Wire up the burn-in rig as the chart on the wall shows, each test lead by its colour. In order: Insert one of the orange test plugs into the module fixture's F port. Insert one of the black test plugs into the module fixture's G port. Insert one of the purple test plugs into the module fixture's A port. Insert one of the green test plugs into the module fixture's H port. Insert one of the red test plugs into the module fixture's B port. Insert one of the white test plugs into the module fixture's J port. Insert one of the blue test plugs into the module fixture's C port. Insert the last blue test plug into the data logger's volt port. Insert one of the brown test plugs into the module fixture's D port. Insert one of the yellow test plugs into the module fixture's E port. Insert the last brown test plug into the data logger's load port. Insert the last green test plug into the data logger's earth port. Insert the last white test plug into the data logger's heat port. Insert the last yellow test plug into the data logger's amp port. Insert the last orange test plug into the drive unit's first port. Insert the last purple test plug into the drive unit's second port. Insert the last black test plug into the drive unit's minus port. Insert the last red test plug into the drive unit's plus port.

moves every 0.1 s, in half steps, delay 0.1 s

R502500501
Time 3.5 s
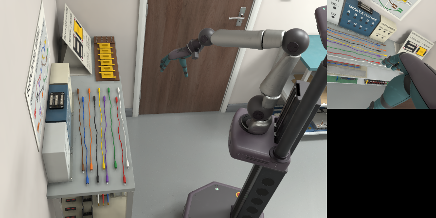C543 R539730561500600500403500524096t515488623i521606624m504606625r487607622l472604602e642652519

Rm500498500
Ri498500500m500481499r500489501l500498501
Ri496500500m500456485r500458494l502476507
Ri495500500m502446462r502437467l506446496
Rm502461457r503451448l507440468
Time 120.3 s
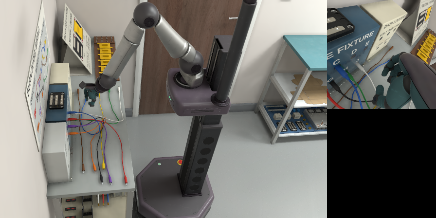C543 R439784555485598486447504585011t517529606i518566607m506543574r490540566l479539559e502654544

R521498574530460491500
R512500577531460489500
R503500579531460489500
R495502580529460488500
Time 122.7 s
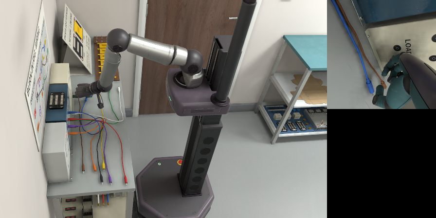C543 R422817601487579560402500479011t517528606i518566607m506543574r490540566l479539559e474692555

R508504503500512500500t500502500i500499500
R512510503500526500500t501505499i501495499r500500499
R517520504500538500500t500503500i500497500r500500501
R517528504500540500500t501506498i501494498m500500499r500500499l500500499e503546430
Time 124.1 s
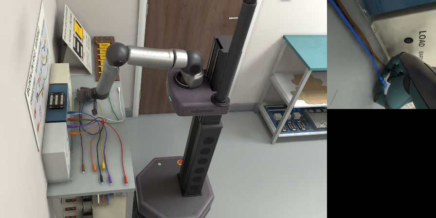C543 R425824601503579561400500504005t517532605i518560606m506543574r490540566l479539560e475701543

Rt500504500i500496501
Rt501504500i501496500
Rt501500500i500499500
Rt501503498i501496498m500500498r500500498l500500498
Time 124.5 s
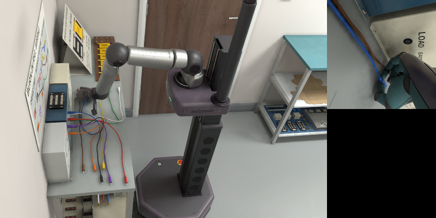C543 R424823601502579562400499504001t517535606i518558607m506543574r490540566l479539560e475701542

Rt501507496i501493496m500500497r500500497
Rt502508496i502492496m500500497r500500497l501500497
Ri502491496m500500497r500500497
Rm500500497r500500497l501501497
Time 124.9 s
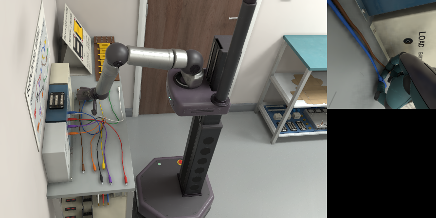C543 R425823601502579562400499504001t517535606i519558607m506543571r490540564l479539558e475701543

R507506500t501508496m500500497r500500497
Rm500500497r500500497l500500498
Rm500500497r500500497l500500498
hold
Rm500500497r500501498l500501498
R507504500499498497500
R508490498502490497500
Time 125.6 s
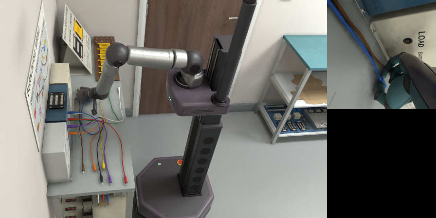C543 R425823601502579562400499504000t518535606i519558607m506543565r491540558l479540553e475701543

R511474495504478493500m500501499r499501499l500501499
R511458490508466491500
R512450486511458490500t501506497i500494497m500502499r500501499l500501499
R515452484512452489500t501503499i500496499r500502499
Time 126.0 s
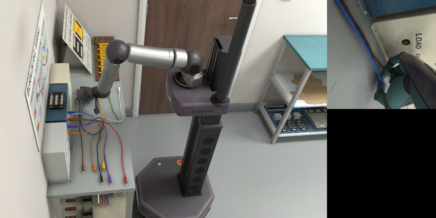C543 R425822601500578563400502498001t518535606i520558607m506544563r490541557l478542552e475697544

R517454482512450489500
R518458480510450488500i500496498m500500501
R516460479510450488500t500504498l500499500
R516464479510450488500
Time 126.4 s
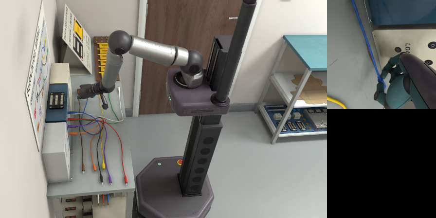C543 R427813598487573567405509470002t518534606i519557608m506545563r490543556l478542551e477688548

R518466480512450489500i501496498
R519468479512450489500
R518468480512450489500
R518468480510450488500r500500501
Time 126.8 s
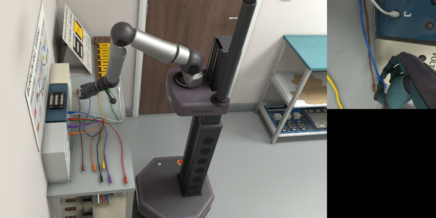C543 R429808595473570566417518447002t518534606i519557608m506545563r490543556l478541551e479681552

R518468480510450488500
R515468481510450488500
R514470483512450489500t500505498
R513470484512450489500t500504498r500500499
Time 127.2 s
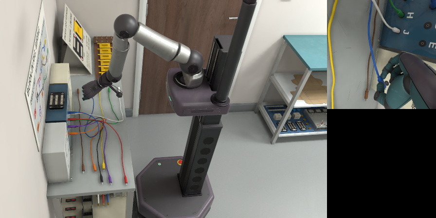C543 R431803591460568561436527428002t518535606i519557608m506545563r490543557l478541551e482674557

R512470486512450489500t500505497
R510470488510450488500t500504498
R508470488510450488500t501505497i501495497
R504472491510450488500t501506497i501494497m500500499
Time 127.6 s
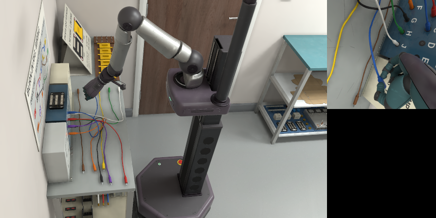C543 R432798588449567553459536416002t518535606i519557608m506545563r490543556l478541551e485668562

R498474492512450489500t501507496i501493496
R493476493512450489500t500508496
R483476496512450489500t500509495i501492495
R467478495512452489500
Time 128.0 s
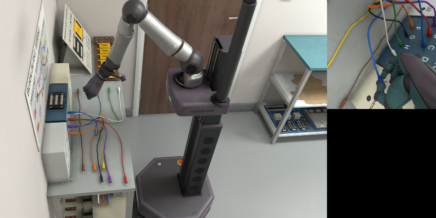C543 R431794586440568542485543411002t518535606i518557608m506545562r490543556l478541551e489663568

R453482495512454489500
R442486493509462489500
R442492493508472491500t500506497i501494497l501501500
R458496494t501504498i501496498
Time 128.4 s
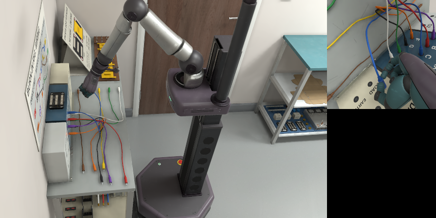C543 R426791585435569532508548413002t517535606i518557608m506545562r490543556l478541551e489663570

hold
Rm500500501
R500498500500498500500t500504498
hold
